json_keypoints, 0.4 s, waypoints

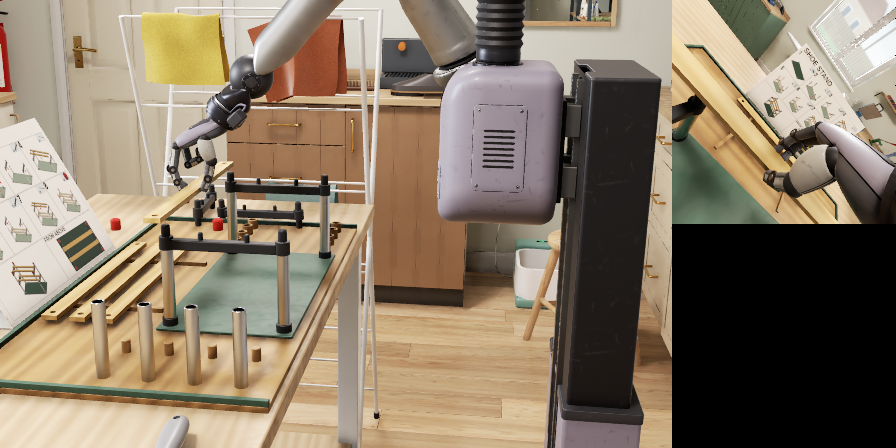R 527 -102 209, 1 0 -100, 100 0 1, 22, tips 12 22 104, 20 56 105, 5 57 105, -8 36 47. Base. Camera 72 1302 556, 15 -95 -27, -99 -16 0
{"arm": {"points": [526.4, -101.9, 328.9, 506.2, -101.8, 208.8, 547.9, -101.8, 209.0], "thumb": [12.5, 22.4, 104.3], "index": [20.4, 56.5, 105.5], "middle": [5.1, 56.7, 105.4], "ring": [-8.3, 35.9, 46.8]}, "base": [0.0, 0.0, 0.000]}

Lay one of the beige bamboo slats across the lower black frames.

{"arm": {"points": [525.7, -101.2, 329.3, 512.8, -101.2, 209.2, 540.0, -101.2, 209.3], "thumb": [13.3, 32.9, 101.9], "index": [19.4, 51.3, 104.0], "middle": [5.1, 51.7, 103.5], "ring": [-8.2, 36.0, 46.7]}, "base": [-42.6, 41.9, 0.000]}
